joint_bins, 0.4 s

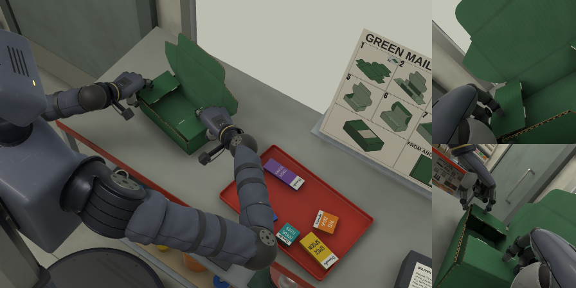R joints 40 50 -63 97 114 -27 -63, 520 -102 69, 20 45 -87, 35 80 49, 29, tips 15 17 125, 15 78 125, 7 44 74, -10 40 66, -21 39 60. L joints 14 27 -44 121 -12 -73 51, 502 108 68, 34 -1 -94, -94 3 -34, 23, tips 15 -26 123, 13 -82 125, 6 -45 63, -10 -43 56, -22 -42 51. Torso joints 735. Base. Camera -230 -676 1370, 46 32 -83, 58 -81 1

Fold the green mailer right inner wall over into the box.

181 123 75 133 61 117 221 77 128 128 128 128 128 129 128 128 128 128 128 128 128 128 128 128 128 128 128 128 128 128 21 128 129 128 128 128 128 128 128 128 128 128 128 128 128 128 128 128 128 128
